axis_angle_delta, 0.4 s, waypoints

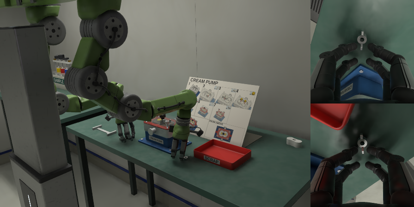R 406 -175 870, -10 14 -99, -84 -55 1, 16, tips 18 -15 146, 18 17 146, -18 14 146, -18 -13 146. L 394 153 872, 10 -14 -98, 81 59 0, 20, tips 19 18 147, 18 -18 146, -18 -17 146, -18 17 146. Base. Camera -457 -998 1465, 65 71 -29, 72 -69 -7

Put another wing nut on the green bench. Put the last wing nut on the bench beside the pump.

right position: 0.0 0.0 0.1; gripper: 2.1; thumb: 0.0 -0.3 0.0; index: 0.0 0.2 0.0; middle: 0.0 0.4 0.1; ring: 0.0 -0.4 0.1
left position: 0.0 0.0 0.4; gripper: 2.0; thumb: 0.0 0.0 0.0; index: 0.0 0.0 0.0; middle: 0.0 -0.1 0.0; ring: 0.0 0.2 0.0
base: 0.0 0.0 0.0
